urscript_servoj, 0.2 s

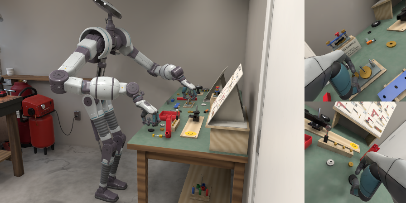R joints 1 65 -5 113 32 -58 50, 559 -520 877, 3 -2 -100, 95 -30 3, 6, tips 24 39 133, 26 77 136, 9 54 93. L joints 49 44 -53 110 26 -70 48, 678 159 891, 3 0 -100, -99 11 -3, 6, tips 25 -40 133, 28 -76 136, 9 -56 78. Torso joints 544. Base. Camera 1062 -2058 1455, -30 92 -25, 95 30 0
servoj([0.0233, 1.1351, -0.0836, 1.9763, 0.5532, -1.0065, 0.8675]) # right
rq_move(242) # right
set_thumb([0.024, 0.039, 0.133]) # right
set_index([0.026, 0.077, 0.136]) # right
set_middle([0.009, 0.054, 0.093]) # right
servoj([0.8547, 0.7598, -0.9184, 1.9170, 0.4609, -1.2205, 0.8413]) # left
rq_move(243) # left
set_thumb([0.025, -0.040, 0.133]) # left
set_index([0.028, -0.076, 0.136]) # left
set_middle([0.009, -0.056, 0.078]) # left
set_torso([0.544])
set_base([0.000, 0.000, 0.0000])

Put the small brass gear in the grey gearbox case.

servoj([0.0224, 1.1358, -0.0822, 1.9775, 0.5531, -1.0066, 0.8683]) # right
rq_move(241) # right
set_index([0.026, 0.077, 0.135]) # right
servoj([0.8470, 0.7573, -0.9203, 1.9101, 0.4510, -1.2097, 0.8424]) # left
rq_move(255) # left
set_thumb([0.027, -0.054, 0.126]) # left
set_index([0.029, -0.062, 0.129]) # left
set_base([0.000, 0.000, 0.0001])
